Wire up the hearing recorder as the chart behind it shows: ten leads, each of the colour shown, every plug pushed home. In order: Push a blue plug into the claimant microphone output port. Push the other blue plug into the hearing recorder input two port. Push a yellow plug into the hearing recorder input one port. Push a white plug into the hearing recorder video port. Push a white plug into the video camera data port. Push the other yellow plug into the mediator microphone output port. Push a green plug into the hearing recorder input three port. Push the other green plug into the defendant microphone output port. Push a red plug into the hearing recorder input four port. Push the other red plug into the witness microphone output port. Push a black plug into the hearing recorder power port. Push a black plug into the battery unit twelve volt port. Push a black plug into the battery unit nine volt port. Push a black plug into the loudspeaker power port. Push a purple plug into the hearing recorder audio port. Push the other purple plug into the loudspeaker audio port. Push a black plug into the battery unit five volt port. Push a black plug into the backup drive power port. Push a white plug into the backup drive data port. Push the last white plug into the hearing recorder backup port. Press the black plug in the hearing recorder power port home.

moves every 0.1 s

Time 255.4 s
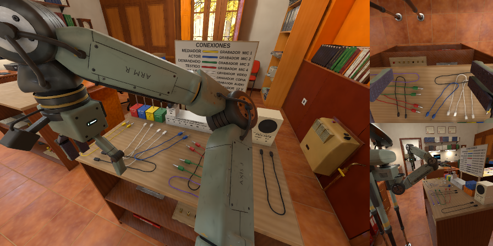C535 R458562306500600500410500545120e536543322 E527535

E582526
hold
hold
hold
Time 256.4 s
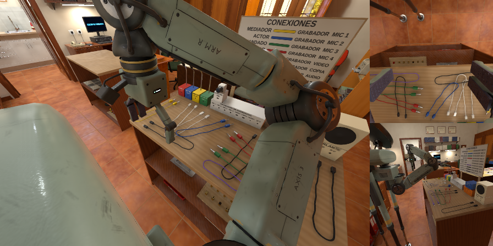C540 R481560316500600500427500568120e561542309 E543540

B503509500
B504515500
B505521500
B506526500
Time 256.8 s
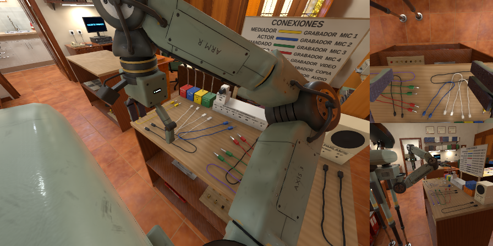C540 R481560316500600500427500568120e562542308 E543540

B508529500
B509533500
B509536500
B510540500
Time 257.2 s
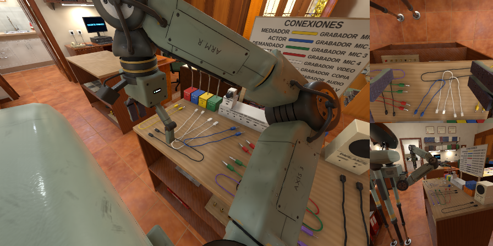C540 R481560316500600500427500568120e562542308 E543540

B511543500
B512544501
B511544501
B511544500
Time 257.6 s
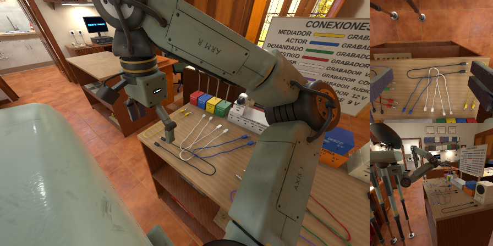C540 R481561316500600500427500568120e562541307 E543540

B511544500
B511543500
B511541500
B510539500
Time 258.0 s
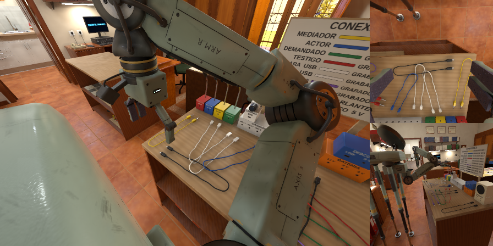C540 R481561316500600500427500568120e562541308 E543540

B510536500
B509533500
B507528500
B505523500
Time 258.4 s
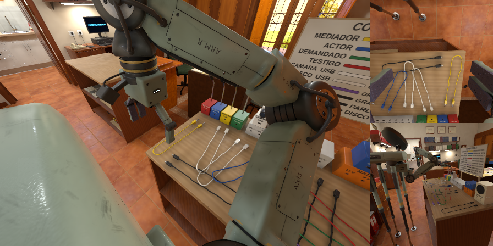C540 R481561316500600500427500568120e561541308 E543540

B504518500
B504513500
B503508500
hold
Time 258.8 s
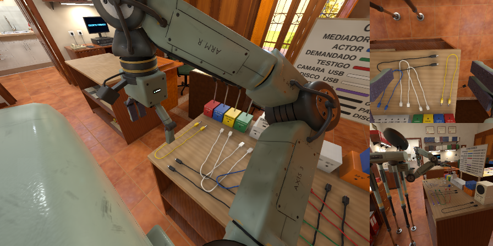C541 R481561316500600500427500568120e561541309 E543540

hold
hold
hold
R499501499499501501500
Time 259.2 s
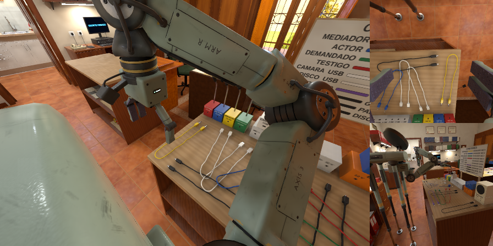C540 R481561316500600500427500568120e561541309 E543540

R498501495497502502500
R497502492496504503500e504499496
R495502489494506504500
R493502486492507505500e507497493
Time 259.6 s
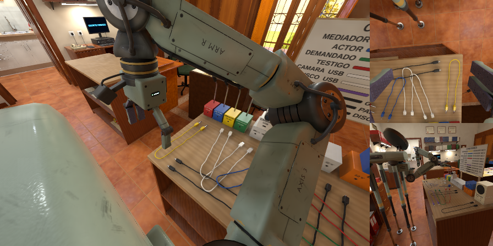C540 R479561312495600493431502573120e562541308 E543540

R492502482490509506500
R491501479488511507500e510498490
R489499477486513507500e511498489
R487497475483516508500e512497487
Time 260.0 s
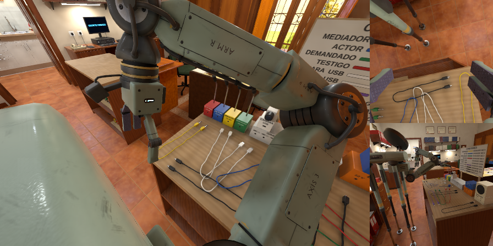C540 R475561303483596477444510582120e566540304 E543540

R485493473481518508500e513498487
R483490472478520508500e514498485
R481485471475523508500e515498483
R479480473472525508500e516499481
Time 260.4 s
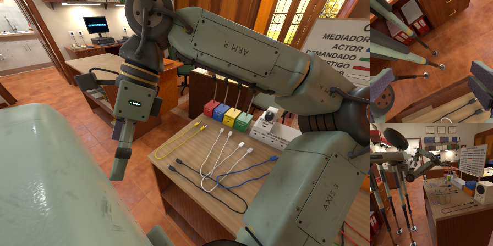C540 R468556291463582456469533589120e572539298 E543540

R478474477469527508500e517499480
R477469483466529507500e517499479
R476463490462532506500e517498476
R476459499458533505500e516498474
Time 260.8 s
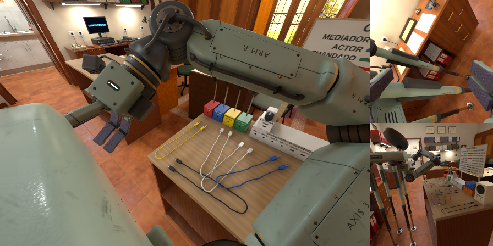C540 R458543285435552445500573569120e578537289 E543540

R478457510455533505500
R481455523451535505500e515499472
R486456536448536505500
R493460550445536505500e513496467
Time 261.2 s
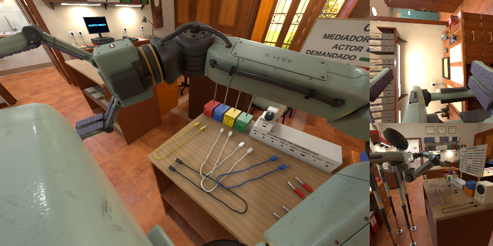C540 R451525296408512462513599500120e584536278 E543540

R501467563441536507500
R512478572440535508500e510497466
R524490580436536510500
R536505583435535513500e507496464
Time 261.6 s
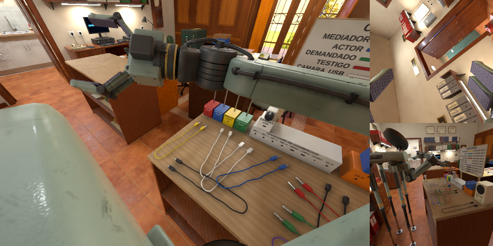C540 R457517326401489512483562423120e587534264 E543540

R548520583435536516500
R554534575440536516500
R553541561449535513500
R545542545460531506500e502501488
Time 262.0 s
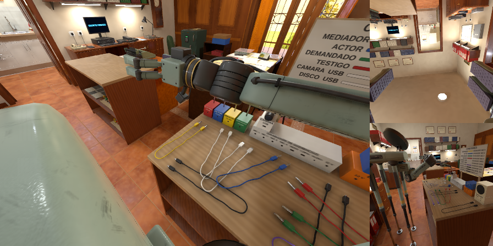C540 R477531354422501563437486423120e590534253 E543540

R532538528471525498500e501500498
R524535517478520492500e502503507
R523531510481517489500e503507511
R527527505482515490500e503508509
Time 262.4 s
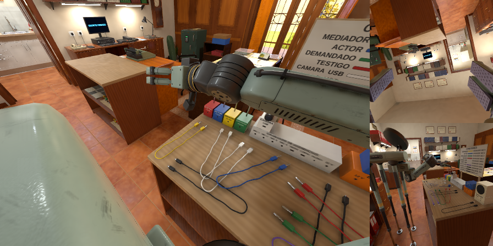C540 R488545361444530577417474450120e591536255 E543540

R533521501481516493500e505510507
R540516499481517496500e506512505
R545512496481518498500e507514503
R546510492481517499500e507514502
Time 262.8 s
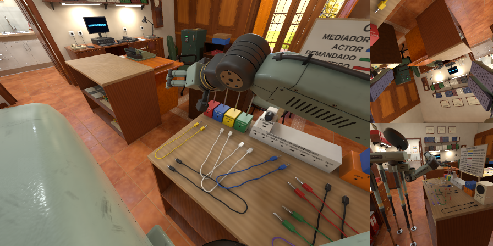C540 R505552360464553577407468479120e594542257 E543540

R546509488481517500500e506514502
R544509483481516500500e506514502
R542509480482515500500e505513501
R539509477482514500500e505512501
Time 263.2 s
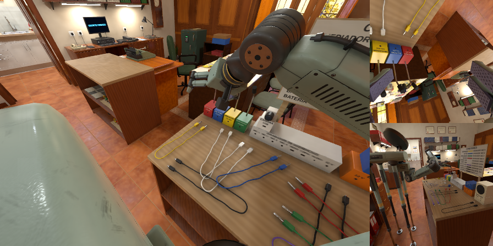C540 R523556352480572566406466508120e597548257 E543540

R537509475482513499500e504511501
R535509474483512499500e504509500
R536512472482513499500e503507496
R538515470481516499500e502501490
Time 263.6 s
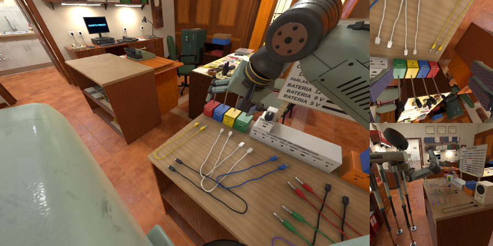C540 R538560341490587549410472532120e599553256 E543540

R542520467479520498500
R543521468479523498500
R537520471482523497500e496485476
R531518475485521497500
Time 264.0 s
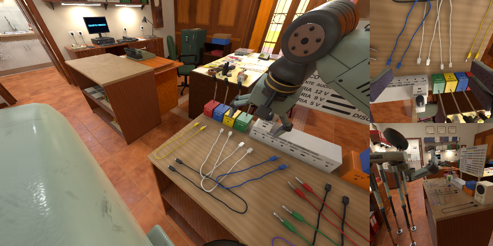C540 R555569328505597525425487564120e598550247 E543540

R524514479488518498500e494485481
R520511483491515498500
R516508485493512498500
R512507488495509499500e497492490
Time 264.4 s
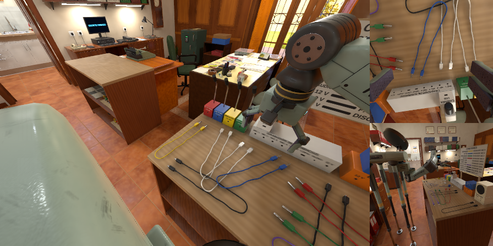C540 R563573321510599511439497579120e597546241 E543540

R507504492496506499500
R504502496
hold
hold
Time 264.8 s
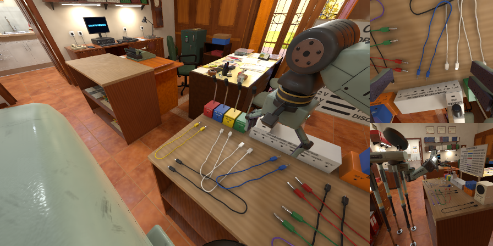C540 R564575319511599508442500582120e596545239 E543540

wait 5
R499500501
hold
R500500500
hold
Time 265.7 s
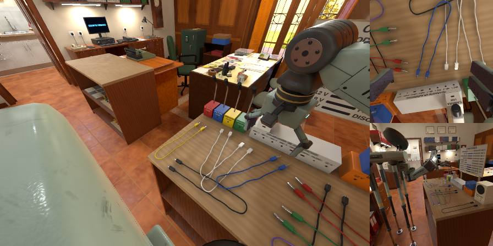C540 R564575320511599508442500582120e596545239 E543540

E496500
E477500
E446501
E411502
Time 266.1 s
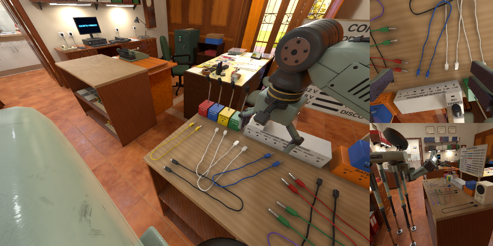C540 R557575324511599509436500577120e595545246 E539540

E385503
E375504
E383503
E410503
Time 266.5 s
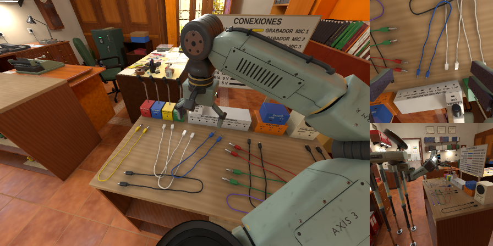C541 R507574339505599513408500538120e577545288 E511541

E446501
hold
hold
hold
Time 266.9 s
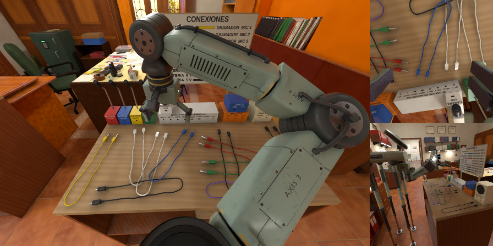C541 R487574338503599514402500521120e566545301 E500541

hold
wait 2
R500502502500501500460
R501505505500502500460
R503509510500502500460
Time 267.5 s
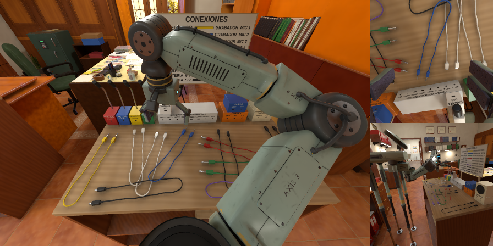C541 R487575339503599514402500522113e565545301 E500541

R505514515501502500460
R506518519501503500460
R507522522501505499460
R508526525502506499460
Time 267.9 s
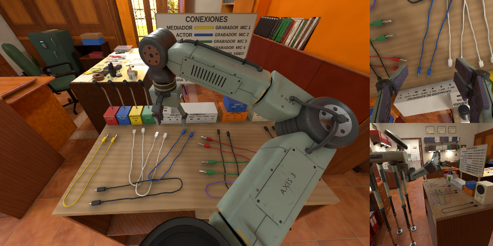C541 R490582347504599514404500526076e566549303 E500541

R508528526502505499460
R508528526502505500462e502511503
R509527526502505500500
R509527526502506500500
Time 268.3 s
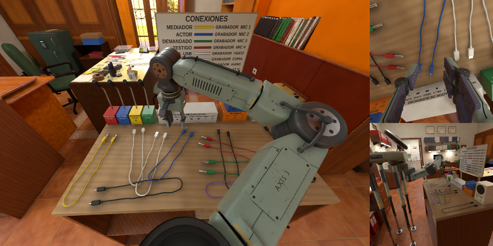C541 R493594357506599516406500534039e567553305 E500541

R508527527502506499500
R507526526502505499500
R508524524502504499500
R507521521502504500500e499508504
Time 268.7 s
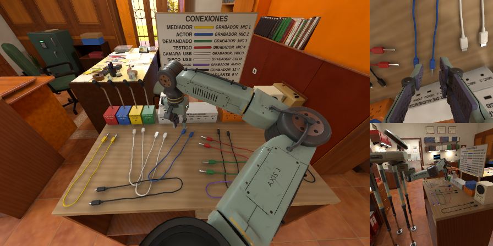C541 R497605368509598517409501541028e566559308 E500541

R505517517502504500500
R503511512
R501507507501501500500
R501503503
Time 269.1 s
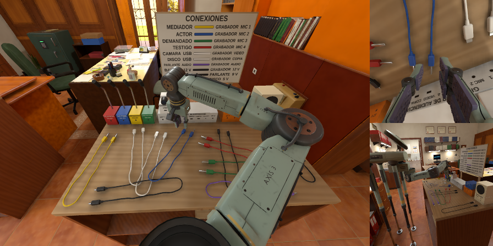C541 R498610374509598518410500544028e565560310 E500541

hold
R500500500
hold
hold
R500501500
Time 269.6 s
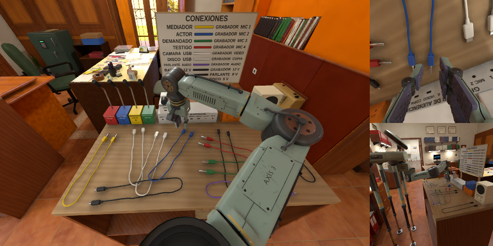C541 R498610374509598519410500544028e565561310 E500541

R501503500
R501506500
R501509500
R500513500
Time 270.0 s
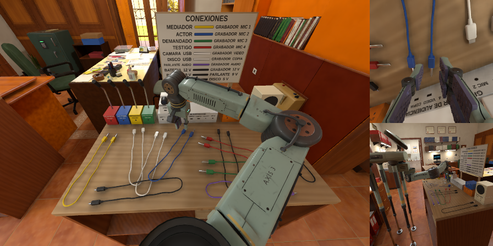C541 R498613374509598519410500544028e565562310 E500541

R500516500
R500517500
R500516500
R500514500e501504500
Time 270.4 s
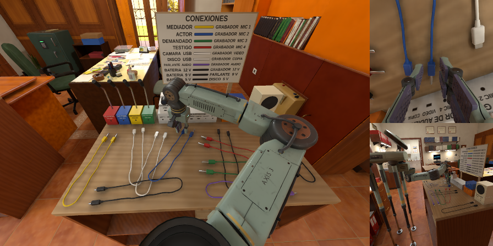C541 R498620374509598519410500544028e566566310 E500541

R500512500
R500508500
R500505500
hold
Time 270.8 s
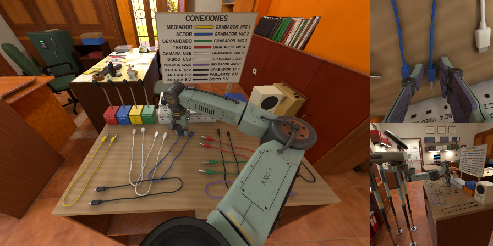C541 R498623374509598519410500544028e566567310 E500541

hold
hold
R500500500500500500481
hold
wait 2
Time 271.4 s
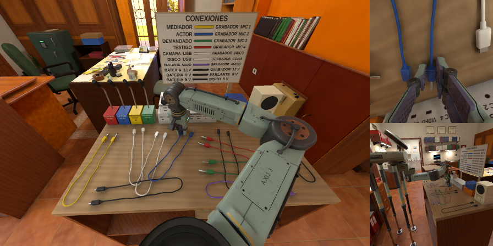C541 R498623374509598519410500544015e566567310 E500541

hold
hold
hold
hold
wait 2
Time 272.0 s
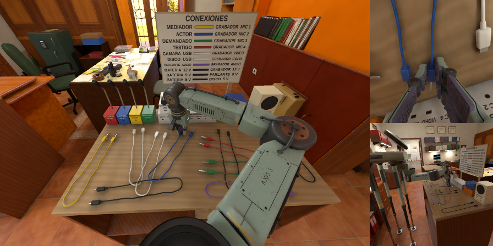C541 R498623374509598519410500544014e566567310 E500541

R500497499
R500493498
R499486497
R497480496
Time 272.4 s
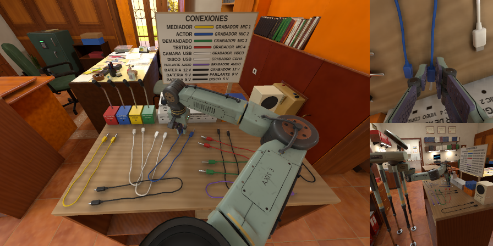C541 R498619373509598519410500544014e566566310 E500541

R495474494
R491470493e495482500
R482473493499497500500
R473478494500495500500
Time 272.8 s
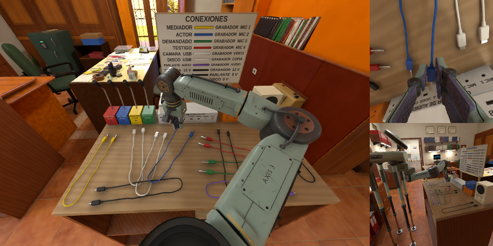C541 R492608370508598519409500542014e564560311 E500541

R467488497500493500500
R464495499500493500500e478494517
R463500500500492500500
R464501501500492500500
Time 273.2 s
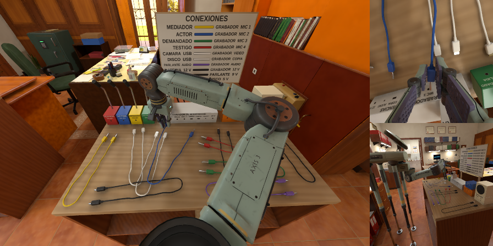C541 R478606370507598520405500532014e555557318 E500541

R464501501500492501500
R463500501500492501500e475498516
R463500500500492500500
R464500500500493500500
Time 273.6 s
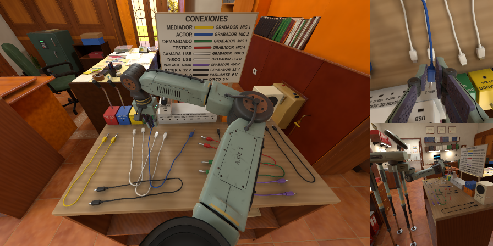C541 R462606370505598520402500521014e544557325 E500541

R465501499500493500500
R466501500500492500500e475499511
R465501499500492501500
R464501499500492501500
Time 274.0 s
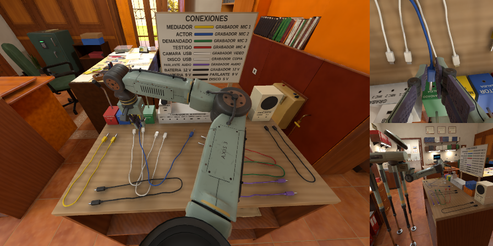C541 R447606370502598520401500510014e533557330 E500541

R464501499501493500500
R464501499501493500500e471499508
R466501500500493500500
R467502502500493501500
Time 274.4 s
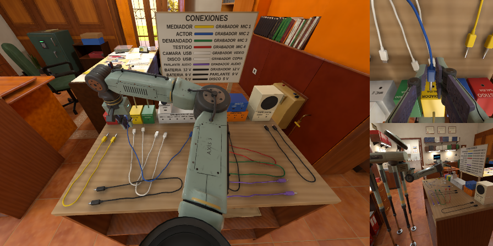C541 R433606370501598520400501500014e520557334 E500541

R470506505500494501500
R474510507501496501500
R480513508500497500500e482505504
R484514509
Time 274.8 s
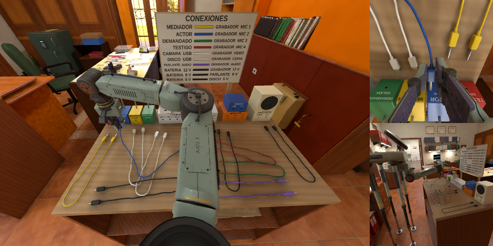C541 R423611373499598519400501494014e510560336 E500541

R488513509
R489512508501500501500
R491510507
R494508506
